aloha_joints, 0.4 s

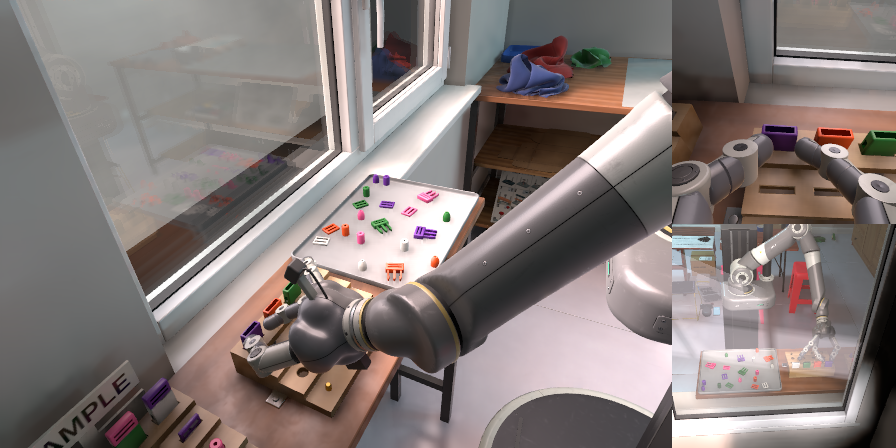R joints -89 46 -43 117 89 -29 77, 588 358 77, 87 -5 -49, -6 -100 0, 18, tips 0 -22 176, 30 125 157, 0 20 178, -30 125 157. Torso joints 730. Camera 271 692 552, 40 -72 -56, -90 -44 -8
[-1.547, 0.798, -0.752, 2.051, 1.548, -0.503, 1.344, 0.12, 0.000, -0.022, 0.176, 0.030, 0.125, 0.157, 0.000, 0.020, 0.178, -0.030, 0.125, 0.157, 0.730]

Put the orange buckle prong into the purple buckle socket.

[-1.551, 0.761, -0.739, 2.065, 1.577, -0.526, 1.310, 0.12, 0.000, -0.022, 0.176, 0.030, 0.125, 0.157, 0.000, 0.020, 0.178, -0.030, 0.125, 0.157, 0.731]
